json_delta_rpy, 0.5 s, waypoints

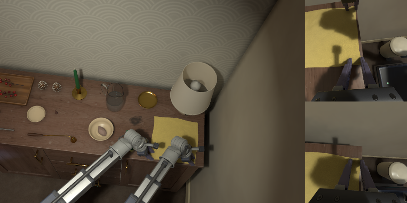R 535 -558 16, -1 -46 -89, -100 3 0, 24. L 539 -349 16, -1 -45 -89, -100 3 0, 26. Camera 41 -225 1599, 45 -6 -89, 9 -99 11

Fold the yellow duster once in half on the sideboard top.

{"right": {"position": {"x": 0.1, "y": -0.6, "z": -1.9}, "rotation": {"roll": 1.1, "pitch": -0.3, "yaw": 0.0}, "grip": 0.33}, "left": {"position": {"x": -0.1, "y": 0.4, "z": -1.8}, "rotation": {"roll": 1.0, "pitch": 0.2, "yaw": 0.0}}}
